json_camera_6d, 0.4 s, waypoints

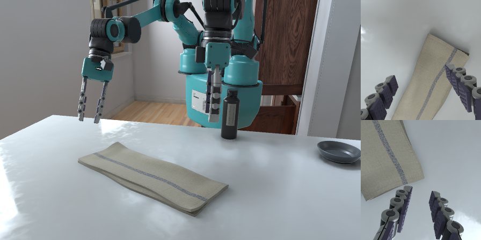R -265 -13 802, -17 99 -3, -91 -16 -37, 30. L 77 -21 671, -4 96 26, 0 26 -96, 77. Camera 1374, 2 -95 -32
{"right": {"position": [-0.265, -0.013, 0.802], "rotation": [0.373, 0.038, -0.927, -0.913, -0.165, -0.374], "gripper": 0.030}, "left": {"position": [0.077, -0.021, 0.671], "rotation": [0.999, 0.039, 0.014, 0.003, 0.265, -0.964], "gripper": 0.077}}

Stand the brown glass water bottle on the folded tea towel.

{"right": {"position": [-0.266, -0.037, 0.812], "rotation": [0.373, 0.038, -0.927, -0.913, -0.165, -0.374], "gripper": 0.030}, "left": {"position": [0.117, -0.089, 0.772], "rotation": [1.000, 0.026, 0.010, 0.002, 0.294, -0.956], "gripper": 0.093}}
